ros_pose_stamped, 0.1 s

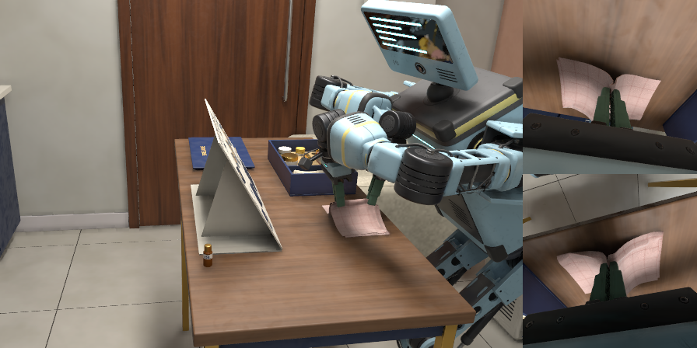R 347 108 56, 21 0 -98, 0 100 0, 3. L 436 111 56, -21 0 -98, 0 -100 0, 4. Base. Camera 877 1293 589, -18 -92 -35, -98 18 4
right_pose: {position: {x: 0.3473, y: 0.1084, z: 0.0556}, orientation: {x: -0.001, y: 0.994, z: 0.001, w: 0.106}}
right_gripper: {position: 0.0031}
left_pose: {position: {x: 0.4356, y: 0.1107, z: 0.0559}, orientation: {x: -0.995, y: 0.000, z: 0.104, w: 0.002}}
left_gripper: {position: 0.0039}
base: {forward: 0.0000, left: 0.0000, turn_left: 0.000}

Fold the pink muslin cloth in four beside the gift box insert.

right_pose: {position: {x: 0.3473, y: 0.1084, z: 0.0797}, orientation: {x: -0.001, y: 0.995, z: 0.000, w: 0.105}}
right_gripper: {position: 0.0000}
left_pose: {position: {x: 0.4363, y: 0.1099, z: 0.0799}, orientation: {x: -0.995, y: 0.000, z: 0.104, w: 0.003}}
left_gripper: {position: 0.0060}
base: {forward: 0.0000, left: -0.0002, turn_left: 0.000}
